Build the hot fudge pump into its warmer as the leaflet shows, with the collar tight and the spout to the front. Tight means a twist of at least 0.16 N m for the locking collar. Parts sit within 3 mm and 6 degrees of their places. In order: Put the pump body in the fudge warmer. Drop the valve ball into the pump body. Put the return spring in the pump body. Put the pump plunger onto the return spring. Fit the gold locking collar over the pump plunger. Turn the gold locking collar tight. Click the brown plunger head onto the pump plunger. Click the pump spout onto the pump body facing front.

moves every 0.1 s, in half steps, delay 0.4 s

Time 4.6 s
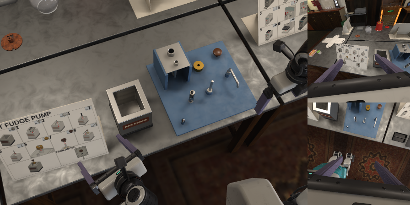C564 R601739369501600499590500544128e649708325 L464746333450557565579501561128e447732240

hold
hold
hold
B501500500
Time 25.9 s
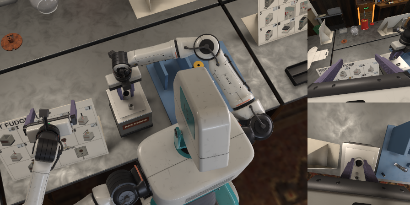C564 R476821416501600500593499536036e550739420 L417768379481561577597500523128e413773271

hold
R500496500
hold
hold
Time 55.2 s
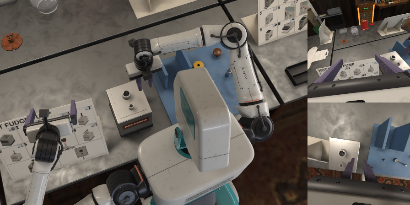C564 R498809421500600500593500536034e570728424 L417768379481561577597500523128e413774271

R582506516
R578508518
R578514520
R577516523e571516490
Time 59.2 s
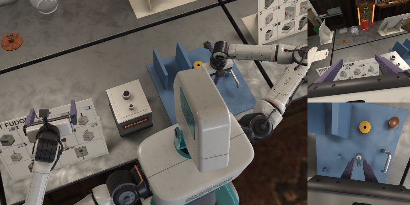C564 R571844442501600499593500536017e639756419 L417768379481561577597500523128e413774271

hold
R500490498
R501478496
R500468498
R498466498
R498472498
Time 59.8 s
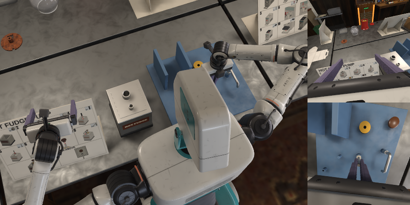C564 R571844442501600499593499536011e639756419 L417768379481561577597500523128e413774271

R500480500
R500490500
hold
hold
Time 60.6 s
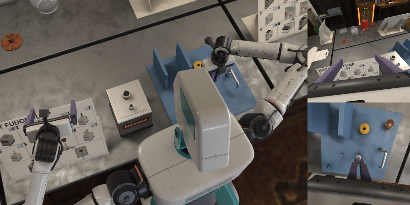C564 R571836442501600499593500536011e640754417 L417768379481561577597500523128e413774271

R483426493
R469428489
R454434484
R443442478
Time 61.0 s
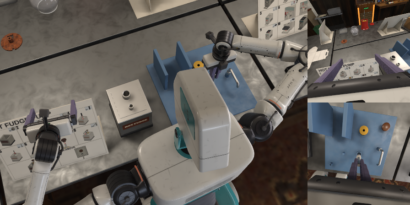C564 R571825442501600499593500536011e641752416 L417768379481561577597500523128e413774271

R441442476e452452518
R444440474
R443442476
R441446478
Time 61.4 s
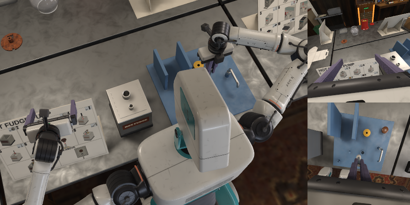C564 R563809439501600499593499536011e636746418 L417768379481561577597501523128e413774271

R436458481
R430472482e435466509
R423486485
R421494486
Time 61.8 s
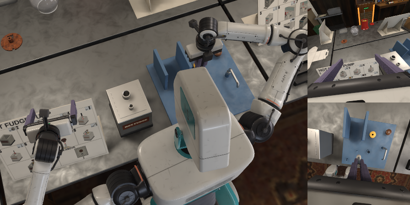C564 R548795432501600499593499536011e622733422 L417768379481561577597501523128e413773271

R417498486e422480507
R413500485
R413498485
R417496486
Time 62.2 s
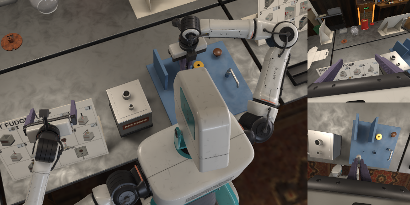C564 R534791429502600499593499536011e610728424 L417768379481561577597501523128e413773271

R422494484
R422492482e425490487
R420494482
R420496484
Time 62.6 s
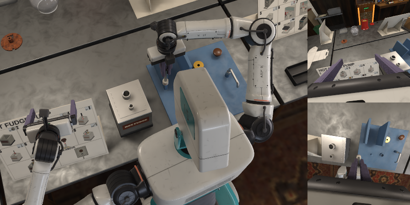C564 R515791425502600499593499536011e591725425 L417768379481561577597501523128e413773271

R422500484
R422500484
R427508487
R439516491
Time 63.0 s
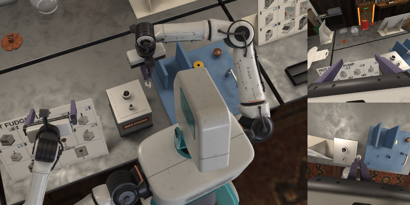C564 R497789421502600499593499536011e573724422 L417768379481561577597501523128e413773271

R462526495e468510486
R486532498
R500520498
R502506500
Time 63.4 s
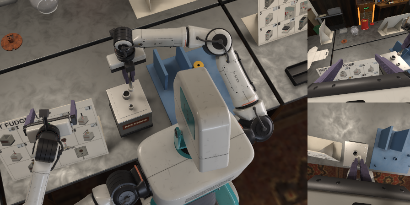C564 R479791417502600499593499536011e553728416 L417768379481561577597501523128e413773271

hold
hold
R498502500
R496504501
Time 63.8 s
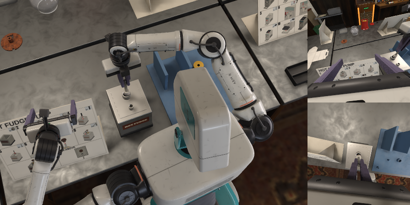C564 R477796417501600499593500536011e552729416 L417768379481561577597501523128e413773271

R496504501
R496504501
hold
hold
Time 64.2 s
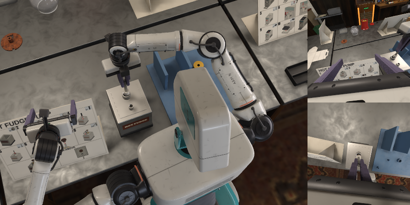C564 R476796417501600499593499536011e551729416 L417768379481561577597500523128e413773271

hold
R500502500
R502506500
R502510500
R500510500
R500508502
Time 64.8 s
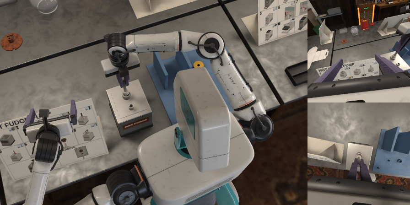C564 R476797417501600499593499536011e551730416 L417768379481561577597500523128e413773271

R500508502
R500508500
R498506498
R498504498
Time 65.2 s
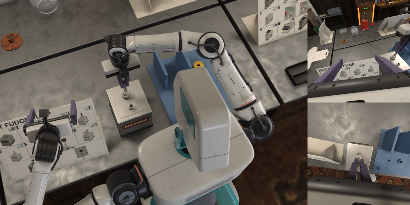C564 R476798417501600499593499536011e551730416 L417768379481561577597500523128e413773271

hold
hold
hold
R500504500
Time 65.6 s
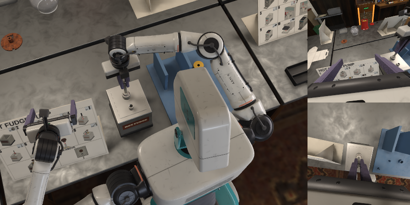C564 R476800417501600499593499536011e551731417 L417768379481561577597500523128e413773271

R500510500
R500516500
R500520498
R500522498
R500522500
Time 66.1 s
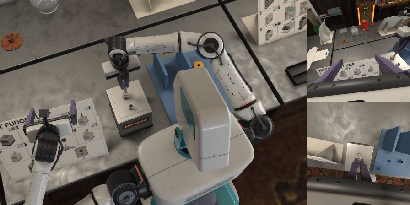C564 R476801417501600499593499536011e551731417 L417768379481561577597500523128e413773271

R500522500
R500522502
R500516502
R502510500
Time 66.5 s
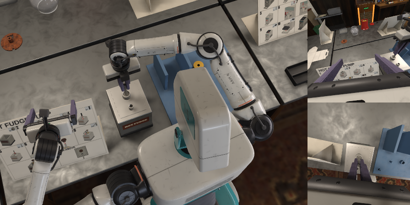C564 R476805417501600500593499536011e551733418 L417768379481561577597500523128e413773271

hold
hold
R500508500
hold
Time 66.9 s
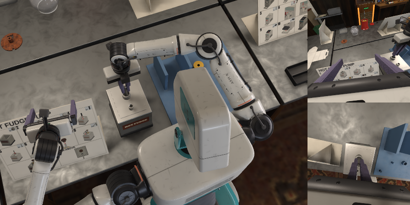C564 R476809417501600499593500536011e551735419 L417768379481561577597500523128e413773271

R502508500500500500519
R502504500
R502500500
hold
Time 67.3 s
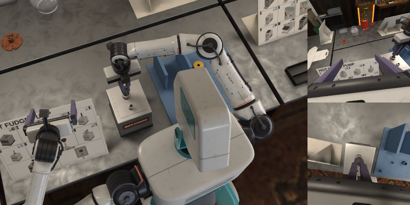C564 R476809417501600499593500536011e551735419 L418768379481560577597500523128e413773271

hold
hold
hold
hold
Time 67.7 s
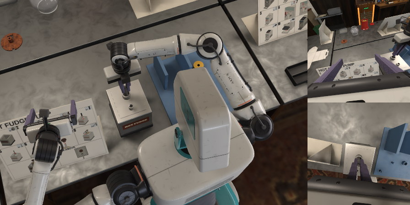C564 R476809417501600499593500536026e551735419 L417768379481561577597500523128e413773271

R500476502500500500540
R502452502500500500540
R508436501500502500540
R513432504500506500540
R526452517500514498525e523472496
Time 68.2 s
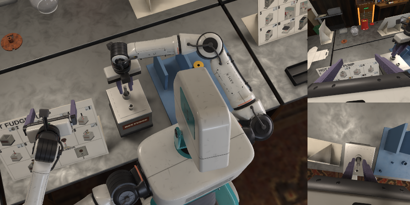C564 R477809417501600499593500536030e551735419 L417768379481561577597500523128e413773271

R540480529500522498500
R551498535500528500500
R556506538500532500500
R560510539500532500500
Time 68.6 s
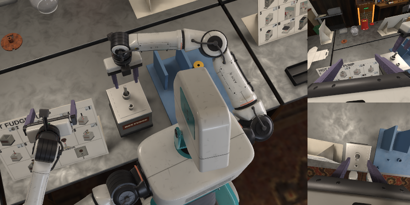C564 R479795418500600499595500532070e553730417 L417768379481560577597500523128e413773271

R560512539500532500500
R558512539500532500500e553494511
R556514538498532498500
R554514538498532498500
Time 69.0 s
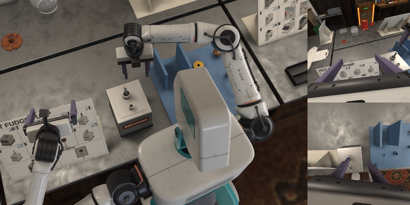C564 R490795426500600499599500510072e563727421 L417768379481561577597500523128e413773271

R554514538500530500500
R556512540500530500500
R556508542500532500500
R558508542500532498500e545498500
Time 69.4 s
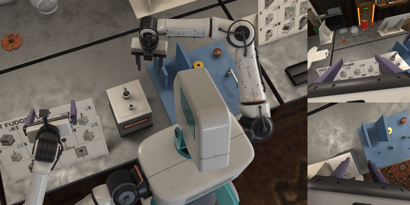C564 R503798435500600499599499485072e576726424 L417768379481560577597500523128e413774271

R560510541500532498500
R560510541500532500500
R562512541500532500500
R562518541500530498500
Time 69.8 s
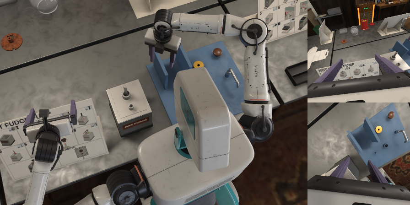C564 R515800444500600499592500462072e587727427 L417768379481560577597500523128e413773271

R560520541500530498500e539508499
R560522543500532500500
R562522543500532500500
R562524541500532500500
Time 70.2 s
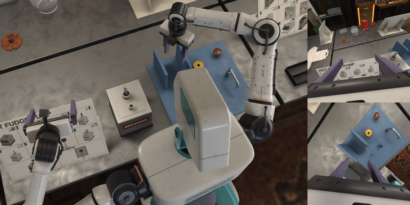C564 R529803454499600499580500440072e597728427 L417768379481560577597500523128e413774271

R560526541500532498500
R562524543502532498500e534528502
R562522543502530500500
R556534538500526500500
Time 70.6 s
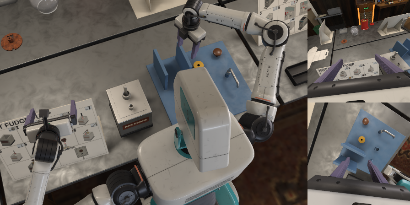C564 R542808464499600498563499422072e606731427 L417768379481561577597500523128e413773271

R543550534500520498500e517538507
R523568520500510500500
R507582505500504500500
R502586500
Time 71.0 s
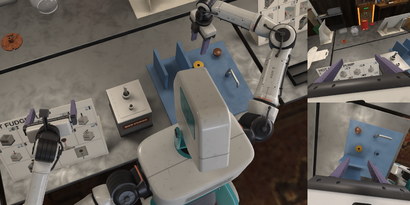C564 R556813473499600499543500409072e614737427 L417768379481561577597500523128e413774271

R500586502
R500588502
R500586500
R502568498
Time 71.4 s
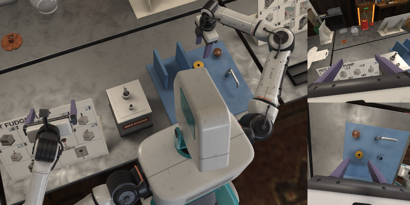C564 R560832477499600499536499407072e616747430 L417768379481560577597500523128e413774271

R502548498e504530503
R500524498
hold
hold
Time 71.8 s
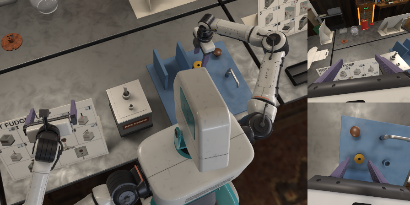C564 R560850477500600499536499407072e614755432 L417768379481561577597500523128e413774271

R500500500
R500502500
R500508498
R498514498
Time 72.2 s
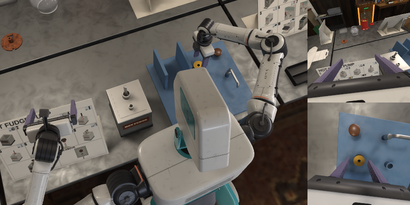C564 R560853476499600499536499407072e614758433 L417768379481561577597500523128e413774271

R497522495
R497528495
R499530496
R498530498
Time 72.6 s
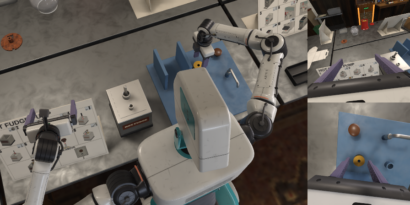C564 R560854476499600499536499407072e614758433 L417768379481561577597500523128e413774271

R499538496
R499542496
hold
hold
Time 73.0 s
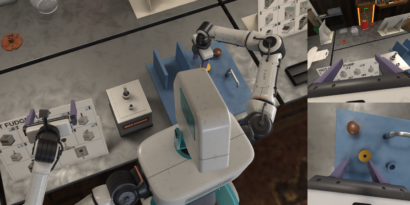C564 R560858475500600498536499407072e612760433 L417768378481560578597500523128e413773271

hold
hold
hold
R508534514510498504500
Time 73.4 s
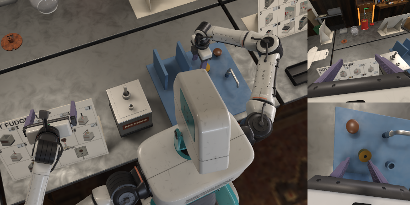C564 R559858474501600496536496407073e611761434 L417768378481560578597500523128e413774271

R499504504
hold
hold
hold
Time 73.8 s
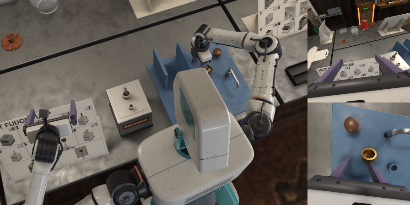C564 R560863475501600497535497407071e611762434 L417768379481561577597501523128e413774271

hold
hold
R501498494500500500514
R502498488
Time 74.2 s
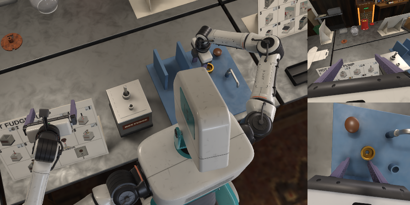C564 R560863475499600499536499407072e612762434 L417768379481561577597500523128e413774271

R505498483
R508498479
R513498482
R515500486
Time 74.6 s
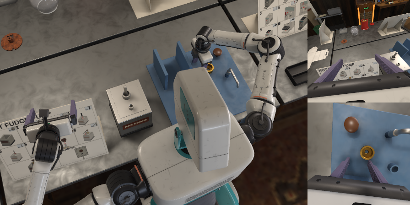C564 R560863474499600499536500407072e614762433 L417768379481561577597500523128e413774271

R517502493
R521502497
R524500504
R523502508
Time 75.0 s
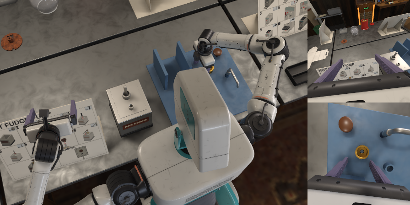C564 R562862470499600500536500407086e617761432 L417768379481561577597500523128e413774271

R523502510
R523502510
R519500507
R513500504
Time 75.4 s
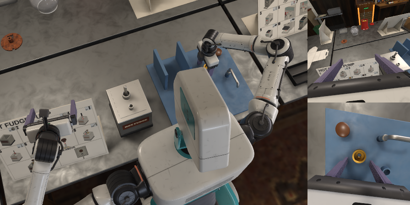C564 R567862470499600499536500407086e620761431 L417768379481561577597500523128e413774271

R508500501
hold
hold
hold
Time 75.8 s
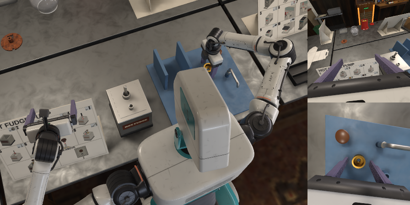C564 R571863472499600499536500407086e623762429 L417768379481561577597500523128e413774271

R500500500500500500460
R500500500500500500460
R500500500500500500460
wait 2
R500500500500500500460
R500500500500500500460
R500500500500500500490
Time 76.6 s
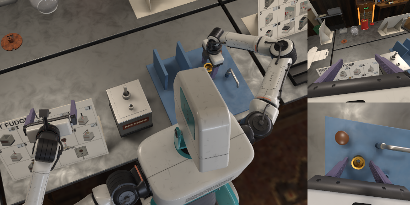C564 R572863472499600499536500407086e623762429 L417768379481561577597500523128e413774271

R500500500500500500490
R500500500500500500490
hold
hold
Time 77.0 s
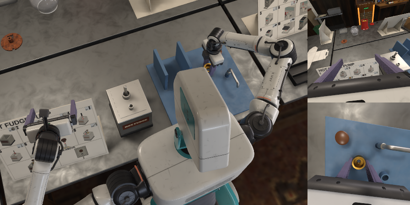C564 R572863472499600499536500407049e623762429 L417768379481561577597500523128e413774271

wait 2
R498482500 L506498503499500496460
R498462498 L513496506497502491460
R500442498e514472490 L519494507496504487460
R502426500 L523494508495504485500
R504422503 L525494508495506483460
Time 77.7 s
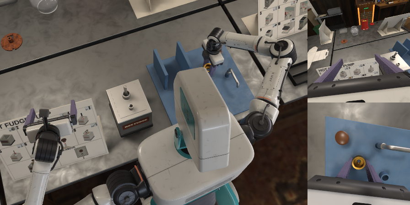C564 R572862472500600499536499407049e623762429 L418768379482561577597500523128e413774271

R502424502 L527494509497506483500
R498424500 L527494509497504483500
R495424495500500502500 L527492509497504483500
R491434492497500504500e506476489 L527492509497506483500
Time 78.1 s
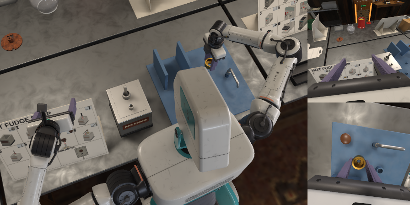C564 R572848472499600500536500407049e626756427 L422767381490565576597491520092e411769274

R488444490497500508500 L527494507495506483500
R481456482494500513500 L527494507495506483500
R475468477491500519500 L529494509497506483500
R470474474490498523500 L529494509497504483500
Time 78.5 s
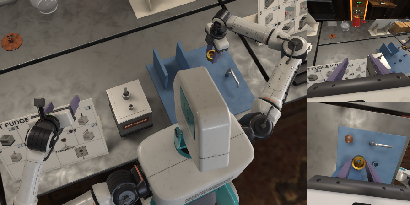C564 R571831471498600499536500407049e629751425 L428765383502567574596478517085e410766276

R466478474490498525500 L527494509497504483500
R468478474490500525500 L527492509497506483500
R470476473490500525500 L527492509495506483500
R469476470490498525500 L527492509495506483500
